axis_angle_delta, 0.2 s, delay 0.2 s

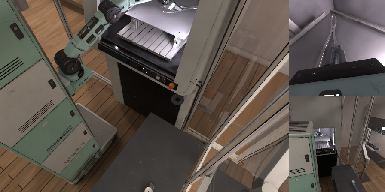R 997 -439 1186, 62 -50 -61, -63 -78 0, 11. Camera -171 -949 1979, 45 31 -84, 57 -82 0

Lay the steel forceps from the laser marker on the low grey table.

position: -5.3 0.4 3.3; rotation: -0.01 -0.44 -0.90 0.4; gripper: 0.0
